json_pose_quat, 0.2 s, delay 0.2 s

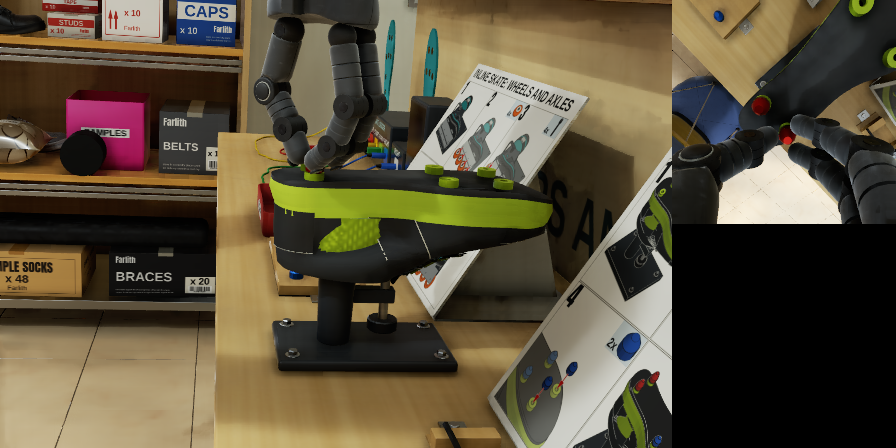R 565 -160 216, 0 0 -100, 72 -69 0, 10, tips 0 -17 177, 15 15 178, -15 15 178. Base. Camera 473 -968 359, 14 96 -26, 99 -13 7
{"arm": {"position": [0.565, -0.160, 0.216], "rotation": [0.000, -0.921, -0.391, 0.000], "gripper": 0.010, "thumb": [0.000, -0.017, 0.177], "index": [0.015, 0.015, 0.178], "middle": [-0.015, 0.015, 0.178]}, "base": [0.000, 0.000, 0.000]}

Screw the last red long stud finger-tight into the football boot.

{"arm": {"position": [0.564, -0.159, 0.216], "rotation": [0.001, -0.921, -0.390, 0.000], "gripper": 0.000, "thumb": [0.000, -0.011, 0.177], "index": [0.015, 0.009, 0.178], "middle": [-0.015, 0.010, 0.178]}}
